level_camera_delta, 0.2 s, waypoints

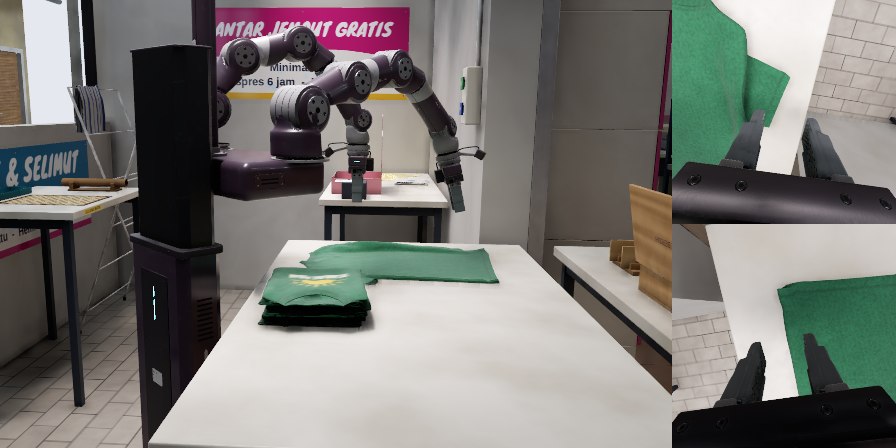R 348 271 1763, 23 97 -3, -5 -2 -100, 44. L 65 257 1832, 0 100 -1, 9 1 100, 43. Base. Camera 400, 0 18 98, 100 -1 0

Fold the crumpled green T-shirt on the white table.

R506526498499501501500 L498528499498505500502 B500500500
